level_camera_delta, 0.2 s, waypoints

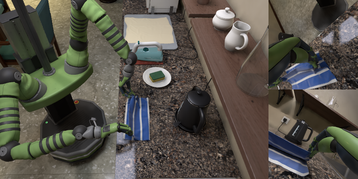R -20 933 499, 78 62 6, 62 -78 1, 0, tips 14 35 146, 24 45 145, 6 46 144. L 0 933 764, 49 83 -25, 87 -48 9, 0, tips 14 -35 146, 24 -48 144, 7 -49 144. Camera 991, 1 76 65, 100 -1 0

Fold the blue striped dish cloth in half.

R496503500500500499500t503515498i496488494m500495498 L495503500500500500500t501493500i498506498m500504498
